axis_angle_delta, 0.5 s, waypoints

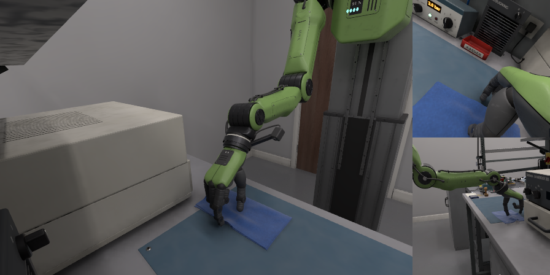R 638 -65 879, 6 13 -99, 100 3 6, 32, tips 16 14 123, 15 77 125, 6 44 73, -10 40 66. Camera 915 188 1182, -63 -71 -32, -73 68 -7

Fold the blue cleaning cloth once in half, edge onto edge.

position: 0.3 0.0 -0.2; rotation: -0.13 0.99 0.00 1.2; gripper: 3.5; thumb: -0.1 -0.3 0.1; index: 0.0 0.0 0.0; middle: 0.0 -0.1 0.2; ring: 0.0 0.0 0.0
